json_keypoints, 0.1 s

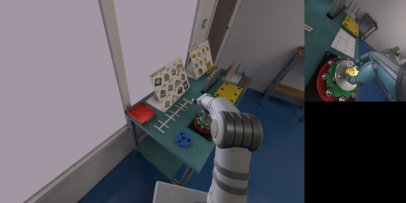R 567 -70 891, -1 0 -100, 57 -82 -1, 25, tips 14 19 104, 18 57 105, 3 56 104. Base. Camera 21 177 1482, 72 15 -68, 20 -98 0
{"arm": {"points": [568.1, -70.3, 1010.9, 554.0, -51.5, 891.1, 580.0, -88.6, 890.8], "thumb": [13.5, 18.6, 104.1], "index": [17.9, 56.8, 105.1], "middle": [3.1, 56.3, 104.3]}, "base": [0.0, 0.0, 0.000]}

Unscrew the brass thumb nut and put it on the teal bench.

{"arm": {"points": [565.2, -70.0, 1010.6, 550.9, -64.5, 890.7, 579.3, -75.4, 890.6], "thumb": [13.7, 34.9, 100.0], "index": [17.3, 47.8, 102.9], "middle": [3.4, 52.6, 103.5]}}
